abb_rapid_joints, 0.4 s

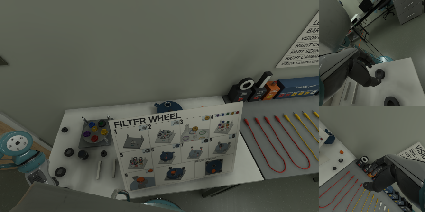R joints 41 56 5 99 70 -98 -12, 471 -438 343, 0 0 -100, 92 39 0, 34, tips 15 22 124, 24 71 125, 6 71 125. L joints -44 64 12 119 89 -82 -118, 132 370 46, 0 0 -100, 66 75 0, 44, tips 15 -18 124, 24 -76 125, 6 -76 125. Torso joints 370. Base. Head 10 52. Camera 122 13 619, 60 11 -79, 18 -98 0
T_ROB_R: MoveAbsJ [40.8,56.1,4.5,98.7,70.5,-98.3,-11.6], vmax, fine, tool0;
T_ROB_R: g_MoveTo 34.3;
T_ROB_R: Set_thumb [15.1,22.0,124.3];
T_ROB_R: Set_index [23.7,71.4,125.1];
T_ROB_R: Set_middle [6.4,71.1,125.2];
T_ROB_L: MoveAbsJ [-43.7,64.5,11.6,119.2,88.6,-81.8,-117.8], vmax, fine, tool0;
T_ROB_L: g_MoveTo 43.7;
T_ROB_L: Set_thumb [15.0,-17.5,124.5];
T_ROB_L: Set_index [23.7,-76.0,125.5];
T_ROB_L: Set_middle [6.4,-76.5,125.4];
Set_torso [370.4];
Set_base [0.0,0.0,0.0];
Set_head [10.3,52.1];

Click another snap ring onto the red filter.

T_ROB_R: g_MoveTo 34.1;
T_ROB_R: Set_thumb [15.2,22.3,124.6];
T_ROB_R: Set_index [23.5,71.5,125.1];
T_ROB_R: Set_middle [6.4,71.6,125.9];
T_ROB_L: MoveAbsJ [-37.9,63.2,3.9,115.1,86.3,-80.1,-119.5], vmax, fine, tool0;
T_ROB_L: g_MoveTo 43.8;
T_ROB_L: Set_thumb [15.3,-17.7,124.6];
T_ROB_L: Set_index [23.6,-76.1,125.5];
T_ROB_L: Set_middle [6.3,-76.5,125.3];
